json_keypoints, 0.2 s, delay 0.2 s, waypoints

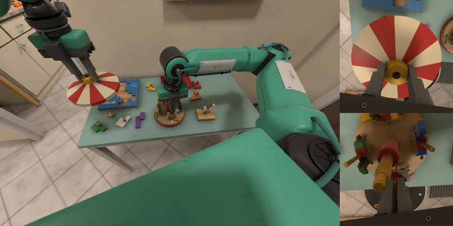R 417 -154 126, 0 0 -100, -14 -99 0, 5. L 500 102 297, 0 0 -100, -34 -94 0, 34. Camera 124 -27 517, 55 -22 -81, -37 -93 0
{"right": {"points": [416.5, -154.0, 245.6, 418.7, -141.6, 125.6, 415.1, -166.1, 125.6]}, "left": {"points": [500.1, 102.4, 416.5, 491.1, 76.6, 296.5, 509.7, 127.7, 296.5]}}

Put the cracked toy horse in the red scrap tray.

{"right": {"points": [417.0, -154.5, 251.2, 418.0, -144.7, 131.1, 415.3, -164.5, 131.2]}, "left": {"points": [500.6, 102.4, 416.9, 492.8, 81.3, 297.0, 508.0, 123.1, 296.9]}}
